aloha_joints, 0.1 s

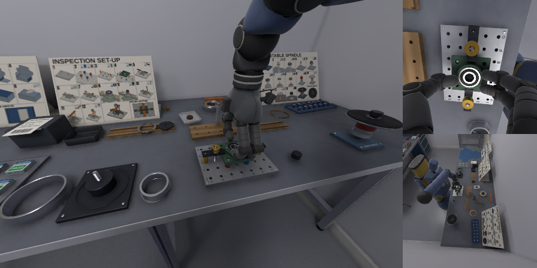R joints 147 38 -103 139 -70 43 4, 446 -122 63, 5 0 -100, -98 -17 -5, 42, tips 0 -33 158, 15 31 160, -15 32 161. Torso joints 282. Base. Head -3 34. Camera 142 -9 316, 83 -4 -56, -5 -100 0
[2.567, 0.663, -1.806, 2.423, -1.223, 0.755, 0.063, 0.28, 0.000, -0.033, 0.158, 0.015, 0.031, 0.160, -0.015, 0.032, 0.161, 0.282, 0.000, 0.000, 0.000, -0.053, 0.594]

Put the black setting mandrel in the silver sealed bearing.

[2.575, 0.663, -1.802, 2.415, -1.230, 0.768, 0.054, 0.24, 0.000, -0.028, 0.158, 0.015, 0.027, 0.160, -0.015, 0.027, 0.161, 0.282, 0.000, 0.000, 0.000, -0.053, 0.594]
